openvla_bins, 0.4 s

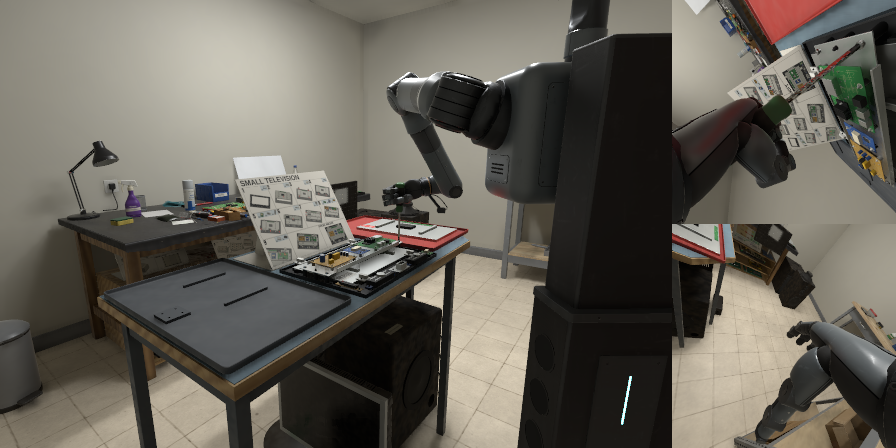R 985 -79 1150, 1 98 22, -20 -21 96, 96, tips 17 -26 116, 31 121 114, 6 122 115, -20 122 111. L 160 -70 1194, -77 29 -57, 60 1 -80, 0, tips 23 -35 94, 25 -44 67, 6 -40 66, -13 -38 60. Base. Camera 370, -1 -98 -22

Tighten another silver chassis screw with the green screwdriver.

128 128 128 128 128 128 255 128 128 128 128 128 128 128 128 128 128 128 128 123 126 136 128 163 137 0 128 128 128 128 128 128 128 128 128 128 128 128 128 128 128
